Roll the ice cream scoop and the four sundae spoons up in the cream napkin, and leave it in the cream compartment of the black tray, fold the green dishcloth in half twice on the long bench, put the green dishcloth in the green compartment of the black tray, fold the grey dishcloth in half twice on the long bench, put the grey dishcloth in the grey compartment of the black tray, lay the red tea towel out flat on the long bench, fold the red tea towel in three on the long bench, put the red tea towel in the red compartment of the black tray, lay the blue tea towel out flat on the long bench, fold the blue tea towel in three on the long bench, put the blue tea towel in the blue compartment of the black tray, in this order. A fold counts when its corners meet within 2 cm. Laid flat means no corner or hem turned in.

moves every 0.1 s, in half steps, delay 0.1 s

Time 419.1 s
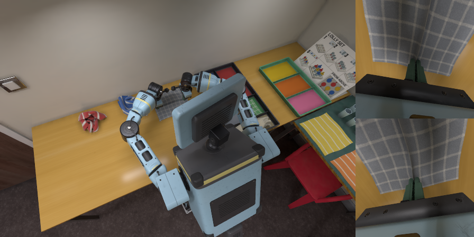C562 R523780438500600500462500592003e597722416 L475780418500600500539500408002e447722346

hold
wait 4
R500496500 L501498498
R501484498 L501484496
R501464498 L502466494
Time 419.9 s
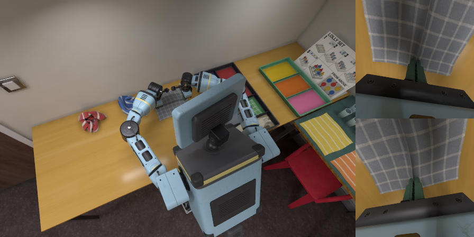C562 R523779438500600500462500592002e597722416 L475780418500600500539500408002e447722346

R501452496 L505452493502500501500
R505448493498498499500 L504446489
R506452490 L507448483
R504454489502494501500 L507452477499496502500
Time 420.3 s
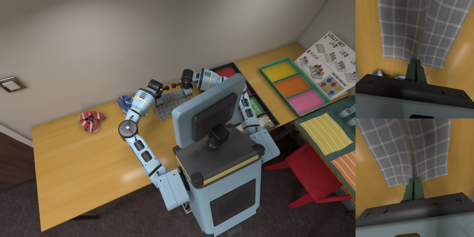C562 R524770437500600500461500592002e597718415 L476771416500600501539501408002e446717345

R503458486502490501500 L509454471501490503500
R502460484502488501500 L510456468504488501500
R501462481502488501500 L510460463502488501500
R501460481504490501500 L507464464502488501500
